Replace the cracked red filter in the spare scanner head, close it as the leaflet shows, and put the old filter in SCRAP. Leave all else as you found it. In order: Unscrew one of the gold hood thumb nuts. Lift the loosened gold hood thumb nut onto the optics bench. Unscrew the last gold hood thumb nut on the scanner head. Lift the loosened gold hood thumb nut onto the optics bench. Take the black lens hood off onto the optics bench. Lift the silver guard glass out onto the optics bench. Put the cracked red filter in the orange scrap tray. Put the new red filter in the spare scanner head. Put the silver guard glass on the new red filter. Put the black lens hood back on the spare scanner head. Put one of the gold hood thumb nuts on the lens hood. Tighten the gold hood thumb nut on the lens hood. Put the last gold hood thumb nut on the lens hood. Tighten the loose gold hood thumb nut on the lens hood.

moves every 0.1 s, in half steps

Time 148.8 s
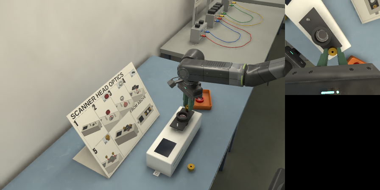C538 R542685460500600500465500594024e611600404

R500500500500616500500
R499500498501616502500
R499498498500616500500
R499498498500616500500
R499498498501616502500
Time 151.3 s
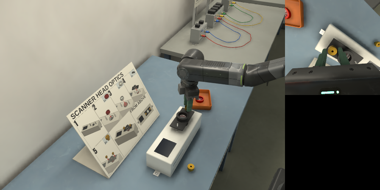C538 R542685460500600500525500403032e611600404

R502498499500384500500
R502498499498384501500
R502498499498386501500
R503500500501386502500
R502500499501384502500
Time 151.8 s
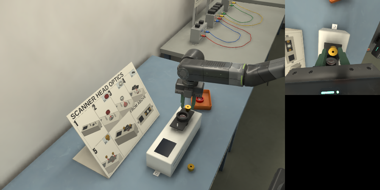C538 R542685460500600500598500479032e611600404

R502498499500384500500
R502498499500386500500
R502498499500386500500
R502498499500384500500
R502498499500384500500
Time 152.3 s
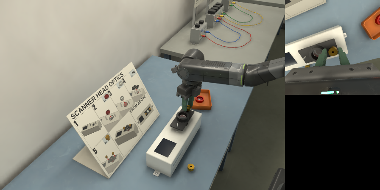C538 R542685460500600500563500578032e611600404

R503498500500386500500
R503498500500386500500
R502500499500386500500
R502500499501384502500
R502498499501384502500
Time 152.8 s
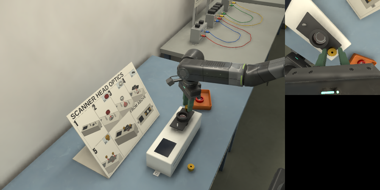C538 R542685460500600500449500586032e611600404

R502498499500386500500
R502498499500386500500
R502498499500384500500
R502498499501384502500
R502498499501386502500
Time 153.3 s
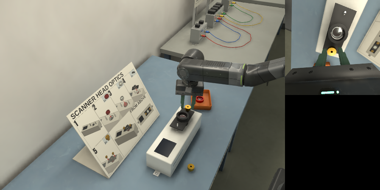C538 R542685460500600500400500504032e611600404

R502498499500386500500
R502498499500384500500
R502500499500392500468
R504498499500434500500
hold
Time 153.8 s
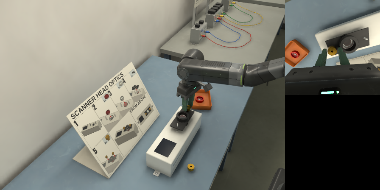C538 R542685460500600500431500428026e611600404

R502498499
hold
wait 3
R500500497500548500500
R500500497500598500500
R500500497500614500500
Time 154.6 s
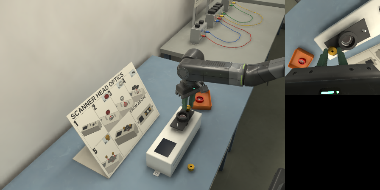C538 R542685460500600500410500457026e611600404

R500500497500616500500
R499500498500618500500
R499500498500618500500
R499498498500616500500
R499498498500616500500
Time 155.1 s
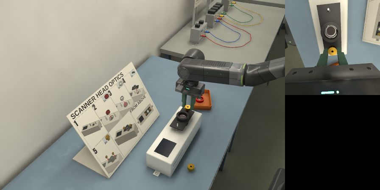C538 R543685460500600500421500561026e611600404

R499498498500616500500
R499498498500616500500
R497498500500618500500
R497498500500618500500
R497498500501616502500
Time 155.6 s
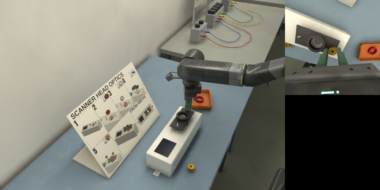C538 R543685460501600500519500598026e611600404

R497498500501616502500
R497498500501616502500
R497498500501618502500
R499498498501618502500
R500498497500616503500
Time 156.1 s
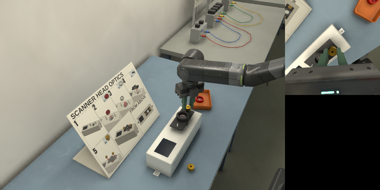C538 R542685460501600500596499526024e611600404

R500498497500616503500
R499498498498616501500
R498498497498616501500
R498498497501616502500
R498498497501616502500
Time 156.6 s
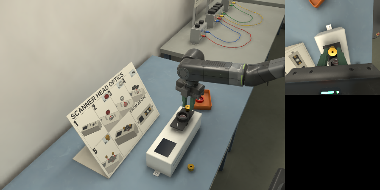C538 R543685460501600500567500426024e611600404

R498498497501616502500
R497498500501618502500
R497498500501610502510
R497498500501568502508
hold
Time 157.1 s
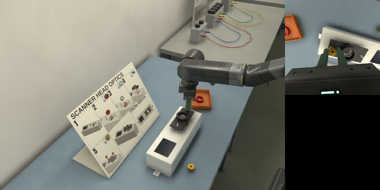C538 R543685460501600500479500402024e611600404

hold
hold
hold
R502498499500492500500
R502498499500452500500
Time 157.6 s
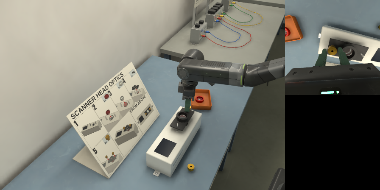C538 R542685460500600500480500402032e611600404

R502498499500408500500
R502498499500388500500
R502498499498386501500
R502498499498384501500
R503498500500384500500
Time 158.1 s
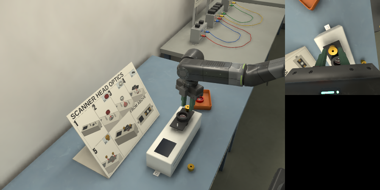C538 R542685460500600500572500431032e611600404

R502498499501386502500
R502500499500386500500
R502498499500384500500
R502498499500384500500
R503498500500384500500
